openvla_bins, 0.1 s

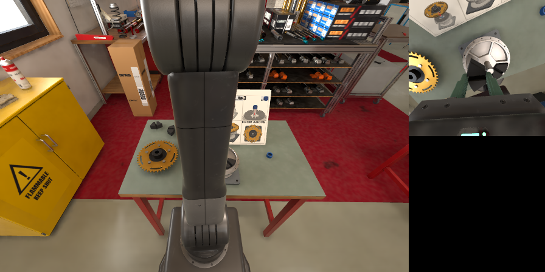R 45 10 686, 1 71 71, 95 22 -23, 39. Base. Head 0 45. Camera 693, 0 -71 -71

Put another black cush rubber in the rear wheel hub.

127 135 135 128 128 128 69 128 128 128 128 128
